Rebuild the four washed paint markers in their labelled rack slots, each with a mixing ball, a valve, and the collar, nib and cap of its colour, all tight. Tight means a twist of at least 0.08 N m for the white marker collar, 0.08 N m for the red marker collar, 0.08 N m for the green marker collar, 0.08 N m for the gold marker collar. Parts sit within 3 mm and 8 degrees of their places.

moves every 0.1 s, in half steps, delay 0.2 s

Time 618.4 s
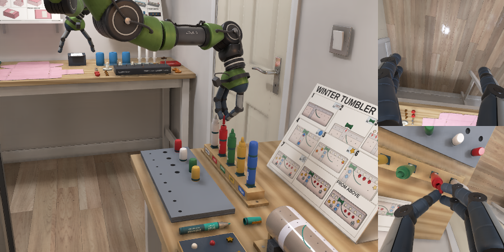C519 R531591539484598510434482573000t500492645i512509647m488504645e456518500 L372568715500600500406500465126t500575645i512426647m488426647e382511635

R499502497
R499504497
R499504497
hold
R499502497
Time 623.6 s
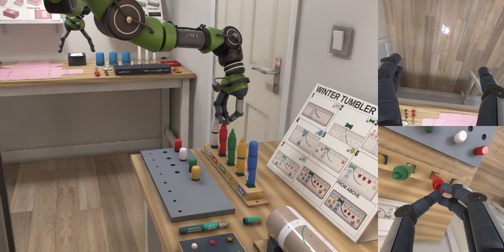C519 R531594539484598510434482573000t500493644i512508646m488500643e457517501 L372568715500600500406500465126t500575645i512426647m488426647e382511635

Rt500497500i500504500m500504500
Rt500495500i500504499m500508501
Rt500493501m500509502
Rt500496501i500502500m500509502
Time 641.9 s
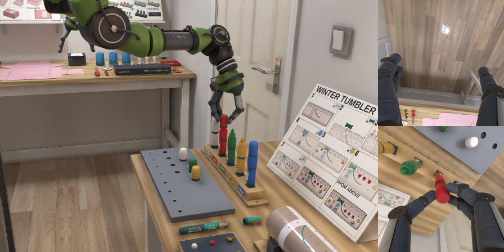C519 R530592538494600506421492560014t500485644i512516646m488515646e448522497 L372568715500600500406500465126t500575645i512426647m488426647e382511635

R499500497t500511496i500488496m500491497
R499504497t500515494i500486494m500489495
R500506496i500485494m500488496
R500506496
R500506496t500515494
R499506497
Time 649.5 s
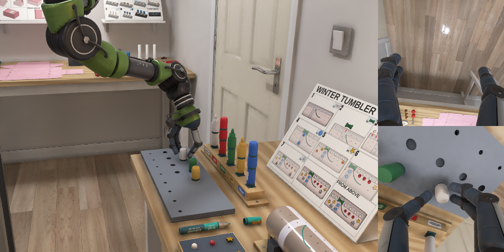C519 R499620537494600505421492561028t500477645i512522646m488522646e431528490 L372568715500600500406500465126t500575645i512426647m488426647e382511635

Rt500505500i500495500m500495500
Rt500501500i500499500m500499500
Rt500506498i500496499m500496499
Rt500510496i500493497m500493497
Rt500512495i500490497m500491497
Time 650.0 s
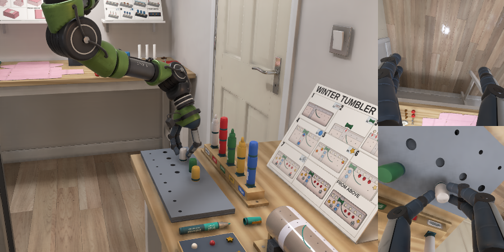C519 R499620537494600505421492561018t500482646i512517647m488517647e431528490 L372568715500600500406500465126t500575645i512426647m488426647e382511635

Rm500491497
Ri500490497m500491497
hold
hold
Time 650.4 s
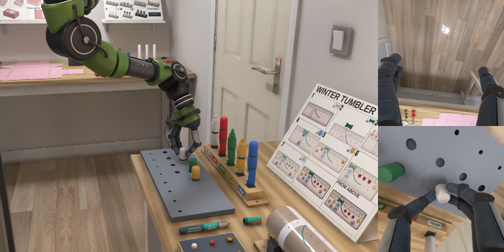C519 R499620537494600505421492561014t500485644i512516646m488516646e431528490 L372568715500600500406500465126t500575645i512426647m488426647e382511635

R499492497
R502486496
R500480496
R500478496
R499478497
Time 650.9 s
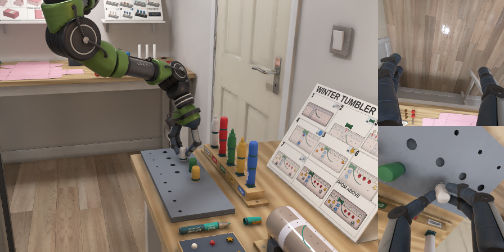C519 R499619537494600505421492561014t500485644i512516646m488516646e431528489 L372568715500600500406500465126t500575645i512426647m488426647e382511635

R499482497
R499488497
R499494497
hold
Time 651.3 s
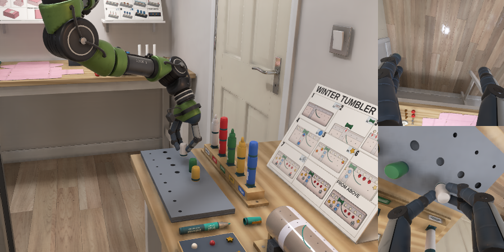C519 R499615537494600505421492561014t500485644i512516646m488516646e430529488 L372568715500600500406500465126t500575645i512426647m488426647e382511635

hold
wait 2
R501490498
R502482501
R504472502
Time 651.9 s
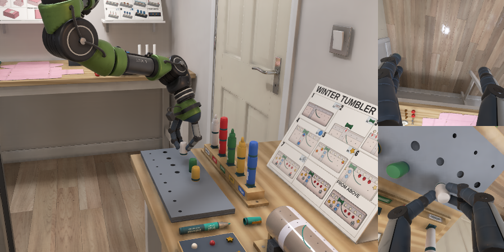C519 R499615537494600505421492561014t500485644i512516646m488516646e430529488 L372568715500600500406500465126t500575645i512426647m488426647e382511635

R504468502
R506460502
R507456503
R511452505501500503500
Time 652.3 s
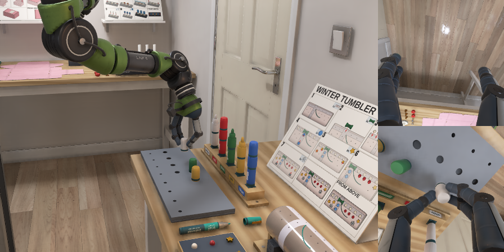C519 R500611537494600505421492561014t500485644i512516646m488516646e429529488 L372568715500600500406500465126t500575645i512426647m488426647e382511635

R517450507
R521446511
R524444515502500501500
R527444518
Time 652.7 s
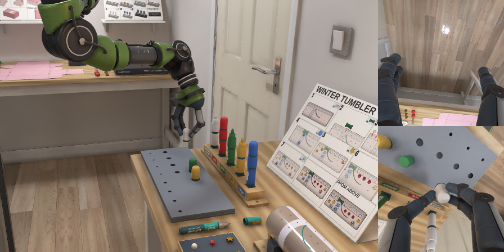C519 R502603539493600505421491561014t500485644i512516646m488516646e430529488 L372568715500600500406500465126t500575645i512426647m488426647e382511635

R529446519
R531444520501500503500
R533442520
R534446521501500503500
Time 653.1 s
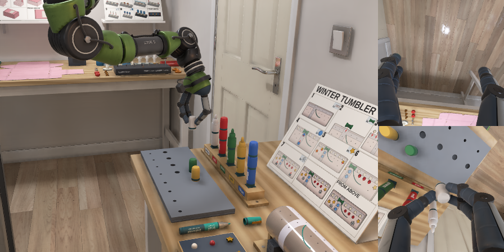C519 R506594542493600506421491560014t500485644i512516646m488516646e433528490 L372568715500600500406500465126t500575645i512426647m488426647e382511635

R540452524502500501500
R545462528502500501500
R548474529
R548484529
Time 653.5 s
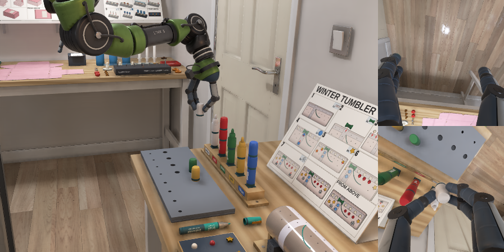C519 R513584546492599507421489560014t500485644i512516646m488516646e439525495 L372568715500600500406500465126t500575645i512426647m488426647e382511635

R545496526
R538510523t500509497i500489496
R530522517
R518530510
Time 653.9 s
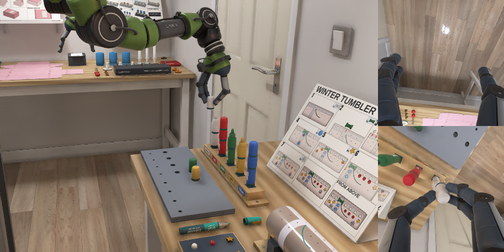C519 R521581552491599507421489560014t500485644i512516646m488516646e447521501 L372568715500600500406500465126t500575645i512426647m488426647e382511635

R507532503
R501530498
R499526497
R499516497
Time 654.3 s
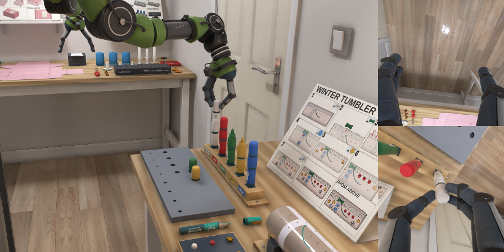C519 R525586554491599507421489560014t500484645i512515646m488515646e451519505 L372568715500600500406500465126t500575645i512426647m488426647e382511635

hold
hold
hold
R496500498
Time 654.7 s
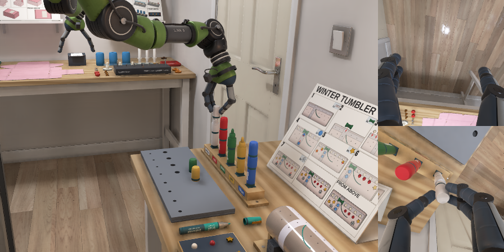C519 R525590554491599507421489560014t500484645i512515646m488515646e451518505 L372568715500600500406500465126t500575645i512426647m488426647e382511635

R496502498499500497500
hold
hold
R499502497
R499504497
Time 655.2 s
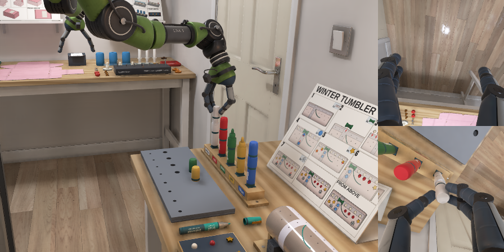C519 R525590554492599507421490560014t500484645i512515646m488515646e451518505 L372568715500600500406500465126t500575645i512426647m488426647e382511635

R499506497
R499508497
R499508497
R499506497
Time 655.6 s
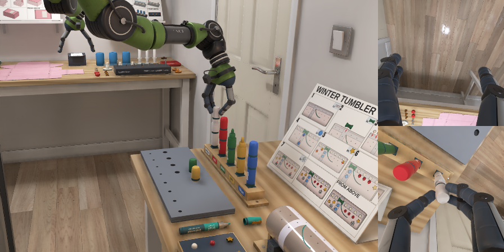C519 R525591554492599507421490560014t500484645i512515646m488515646e451518505 L372568715500600500406500465126t500575645i512426647m488426647e382511635

hold
hold
hold
R498502495t500513495i500488494m500490496
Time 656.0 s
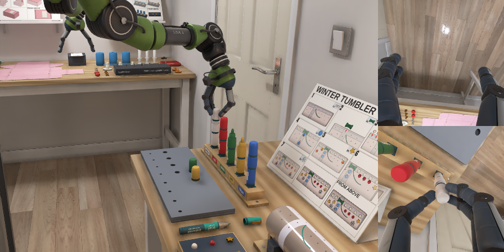C519 R525592554492599507421490560014t500484645i512515646m488515646e451518505 L372568715500600500406500465126t500575645i512426647m488426647e382511635

R498504495i500487494m500489496
R498506495t500514495
R497506497t500515494i500486495m500488496
R497506497t500516494
R499506497
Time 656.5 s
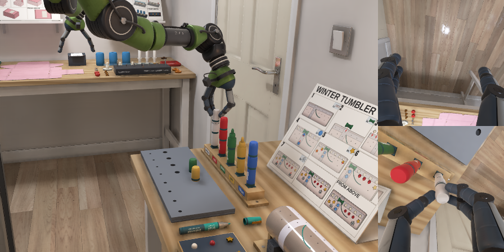C519 R525593554492599507421490560014t500484645i512515645m488515646e451518505 L372568715500600500406500465126t500575645i512426647m488426647e382511635

R499508497t500515494
R497510497
R497510497t500513495i500487495m500489496
R497512497
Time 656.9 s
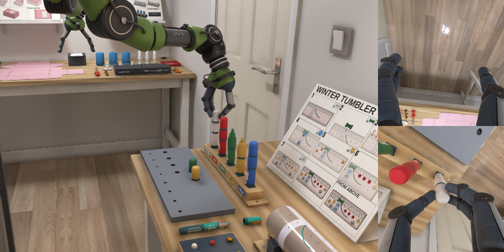C519 R525594554493600507421490560013t500485645i512515646m488515646e451518505 L372568715500600500406500465126t500575645i512426647m488426647e382511635

R497512497
hold
hold
R495506496
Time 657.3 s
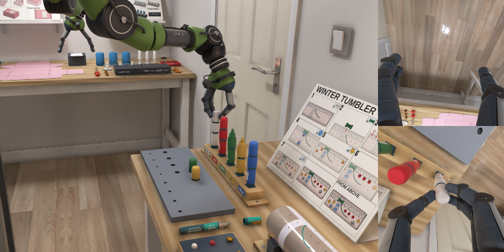C519 R525594554493600507421490560013t500485644i512515646m488515646e452518506 L372568715500600500406500465126t500575645i512426647m488426647e382511635

R495504496
R497500497
R497496497
R497492497
R497490497
hold
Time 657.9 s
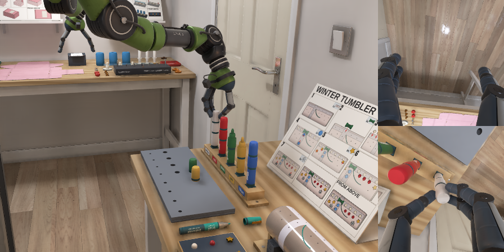C519 R525594554492600507421490560013t500485645i512515646m488515646e451518506 L372568715500600500406500465126t500575645i512426647m488426647e382511635

Rm500490496
Rt500512495
hold
hold
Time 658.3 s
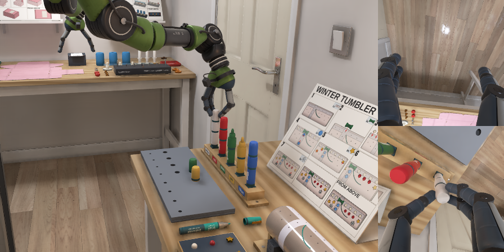C519 R525593554493600507421490560013t500484645i512515646m488515646e451518505 L372568715500600500406500465126t500575645i512426647m488426647e382511635

hold
hold
R499500497
R500504496
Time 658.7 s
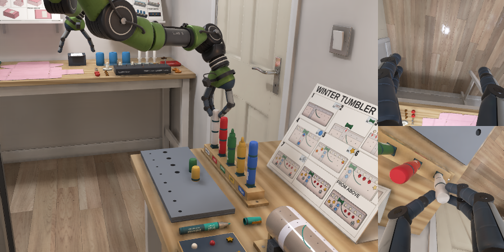C519 R525593554493600507421490560014t500484645i512515646m488515646e451518505 L372568715500600500406500465126t500575645i512426647m488426647e382511635

R499506497
R499506497t500510496i500490496m500492497
R499504497t500503499i500497499m500497499
Rt500499500i500501500m500501500
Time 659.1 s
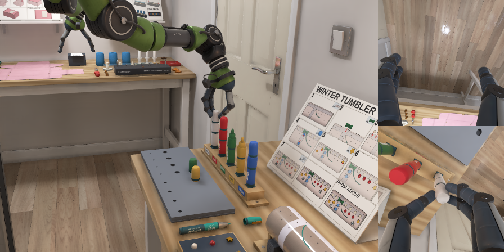C519 R525594554492600506421490560014t500484645i512515646m488515646e451518505 L372568715500600500406500465126t500575645i512426647m488426647e382511635

Rt500498500i500502500m500502500
Rt500497500i500503500m500503500
Rt500496500i500504500m500504500
Rt500493500i500507500m500507500
hold
